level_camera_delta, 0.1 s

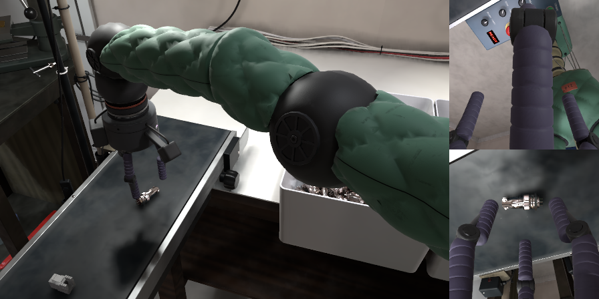R -157 494 529, 0 100 0, -19 0 -98, 57. L -224 193 25, 0 100 0, 33 0 94, 102. Camera 619, -2 63 77, 100 2 0

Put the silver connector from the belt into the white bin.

R504506500501497500500 L500500500500500500500
